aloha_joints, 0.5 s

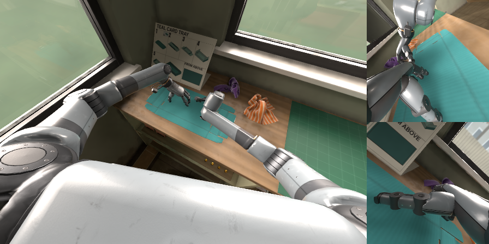R joints 32 23 -56 82 -8 -72 84, 634 -94 807, 16 -7 -98, 93 -33 17, 45, tips 109 -1 79, 27 78 109, 6 44 75, -13 40 67. L joints 49 42 -54 73 100 -63 -68, 598 127 817, 0 -2 -100, 3 100 -2, 96, tips 17 9 122, 29 -106 123, 6 -107 125, -18 -107 121. Torso joints 685. Base. Head 10 60. Camera 113 11 1423, 49 9 -87, 17 -98 0
[0.855, 0.724, -0.950, 1.269, 1.743, -1.100, -1.183, 1.00, 0.017, 0.009, 0.122, 0.029, -0.106, 0.123, 0.006, -0.107, 0.125, -0.018, -0.107, 0.121, 0.555, 0.408, -0.972, 1.427, -0.134, -1.256, 1.459, 0.47, 0.109, -0.001, 0.079, 0.027, 0.078, 0.109, 0.006, 0.044, 0.075, -0.013, 0.040, 0.067, 0.685, 0.000, 0.000, 0.000, 0.175, 1.048]

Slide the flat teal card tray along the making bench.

[0.859, 0.710, -0.966, 1.246, 1.729, -1.103, -1.180, 0.99, 0.018, 0.007, 0.122, 0.029, -0.106, 0.123, 0.006, -0.101, 0.126, -0.018, -0.107, 0.121, 0.557, 0.411, -0.967, 1.440, -0.128, -1.267, 1.450, 0.46, 0.108, -0.001, 0.079, 0.027, 0.078, 0.109, 0.006, 0.044, 0.075, -0.013, 0.040, 0.067, 0.684, 0.000, 0.000, 0.000, 0.172, 1.046]
